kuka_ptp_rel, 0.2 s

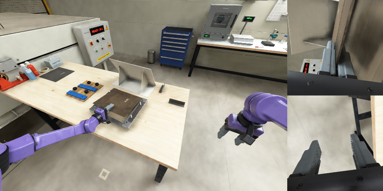R joints 75 103 116 132 -41 -117 100, 339 -388 216, 1 0 -100, 50 87 1, 56. L joints 77 52 68 90 117 -30 -107, 670 194 93, 86 -48 -16, -13 8 -99, 7. Torso joints 808. Base. Camera 134 -4 670, 74 -4 -67, -6 -100 0

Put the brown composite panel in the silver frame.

R: PTP_REL {A1 0.00, A2 0.00, A3 0.04, A4 0.06, A5 0.04, A6 -0.04, A7 0.08}
L: PTP_REL {A1 -0.04, A2 0.01, A3 0.00, A4 -0.08, A5 -0.21, A6 -0.03, A7 0.23}
L: GRIP(0.3)
